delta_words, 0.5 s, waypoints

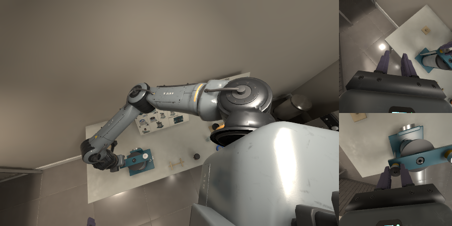R -279 804 71, 0 100 0, 97 0 23, 28. L -346 706 -184, -49 81 33, 56 0 83, 34. Camera 1050, 0 90 44, 100 0 0

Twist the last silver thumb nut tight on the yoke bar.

R left 1 tipaway 1 cw 59 close 28 L left 1
